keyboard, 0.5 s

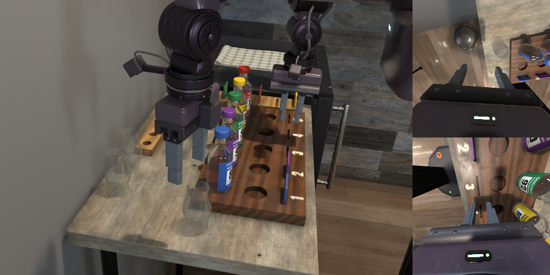R 221 449 922, -1 100 0, -98 -1 20, 24. L -14 357 555, 0 100 0, 45 0 89, 66. Base. Camera 1414, 2 49 87, 100 -4 0

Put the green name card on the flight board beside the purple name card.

R> d13 r2 w97
